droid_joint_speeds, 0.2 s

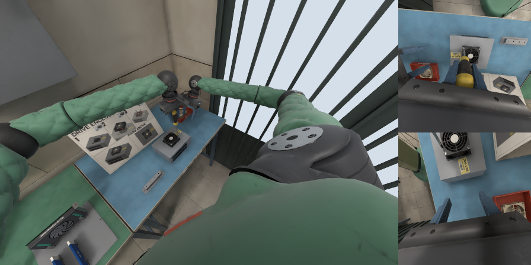R joints 38 64 -46 105 93 -82 -76, 680 -401 164, -11 41 -91, 96 28 1, 66. L joints 80 4 -88 99 80 -92 -77, 605 -267 272, 0 0 -100, -13 99 0, 29. Torso joints 876. Base. Head -38 50. Camera 126 -56 770, 50 -39 -77, -62 -79 0

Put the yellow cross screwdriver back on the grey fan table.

[0.00, 0.00, 0.00, 0.00, 0.00, 0.00, 0.00, 0.40, -0.02, 0.07, 0.07, 0.11, -0.02, -0.01, 0.52, 1.00, 0.000, 0.000, 0.000, 0.00, 0.00, 0.00]
